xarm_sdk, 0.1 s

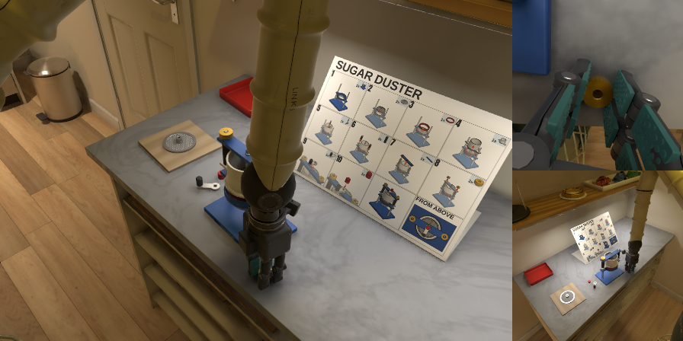R 401 -517 20, 0 0 -100, -64 -77 0, 24. Base. Camera -46 -655 680, 72 25 -65, 33 -94 0
arm.set_servo_cartesian([400.9, -517.3, 20.5, -179.8, 0.1, -39.8])
arm.set_gripper_position(183)
base.move(0.0, 0.0, 0.0)

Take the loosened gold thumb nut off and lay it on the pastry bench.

arm.set_servo_cartesian([400.8, -517.2, 20.8, -180.1, -0.3, -39.8])
arm.set_gripper_position(336)
